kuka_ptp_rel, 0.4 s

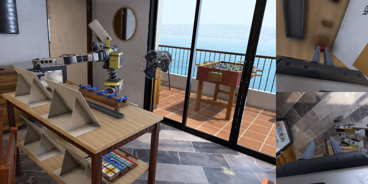R joints 73 85 -58 131 -81 103 151, 300 -329 188, 0 0 -100, -97 25 0, 50. L joints 83 49 -89 42 90 -83 -36, 541 489 67, 0 0 -100, 49 87 0, 13. Torso joints 430. Base. Camera -707 2208 610, 16 -94 -29, -98 -19 5

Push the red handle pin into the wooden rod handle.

R: PTP_REL {A1 0.00, A2 -0.07, A3 -0.02, A4 -0.05, A5 -0.03, A6 0.02, A7 0.01}
L: PTP_REL {A1 3.39, A2 9.45, A3 0.52, A4 26.48, A5 -1.75, A6 -4.08, A7 13.91}
L: GRIP(0.3)
